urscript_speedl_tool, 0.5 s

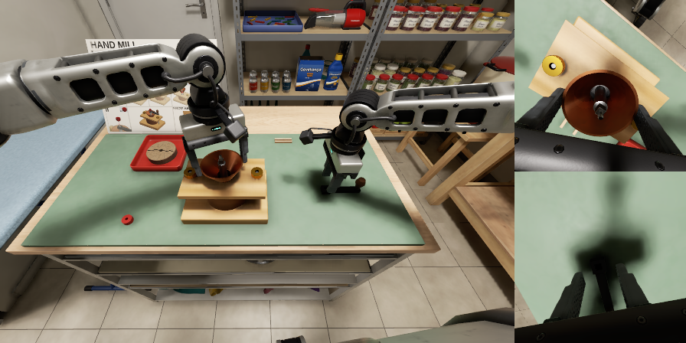R 191 416 330, 0 100 0, -2 0 100, 44. L -80 326 307, 2 100 -4, -92 0 -38, 94. Base. Head -8 49. Camera 474, 0 76 65, 100 0 0

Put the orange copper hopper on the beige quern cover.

speedl(in_tool([0.000, 0.000, 0.000, 0.00, 0.00, 0.00]), a=5) # right
rq_move(153) # right
speedl(in_tool([0.003, 0.001, 0.009, -0.01, -0.07, 0.00]), a=5) # left
rq_move(60) # left
set_base([0.000, 0.000, 0.000])
set_head([0.00, 0.00])
